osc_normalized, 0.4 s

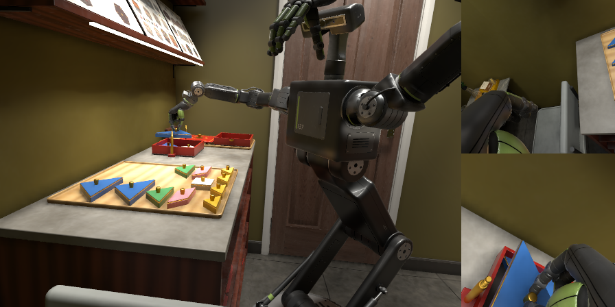R 402 -653 994, 0 1 -100, 78 -63 0, 1, tips 17 36 124, 18 58 125, 7 45 63, -10 43 56, -22 42 51. L 342 253 1276, 0 0 -100, -100 0 0, 96, tips 15 12 123, 21 -106 124, 4 -106 125, -13 -107 122, -28 -104 102. Base. Camera 705 789 1196, -38 -90 -22, -93 38 4

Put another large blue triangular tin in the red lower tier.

[-0.001, -0.001, -0.157, 0.002, 0.002, -0.005, 1.00, 0.000, 0.000, 0.000, 0.000, 0.000, 0.000, 0.000, 0.000, 0.000, 0.000, 0.000, 0.000, 0.000, 0.000, 0.000, 0.000, 0.000, 0.000, 0.000, 0.000, 0.000, -1.00, 0.000, 0.000, 0.000, 0.000, 0.000, 0.000, 0.000, 0.000, 0.000, 0.000, 0.000, 0.000, 0.000, 0.000, 0.000, 0.000, 0.000, 0.000]
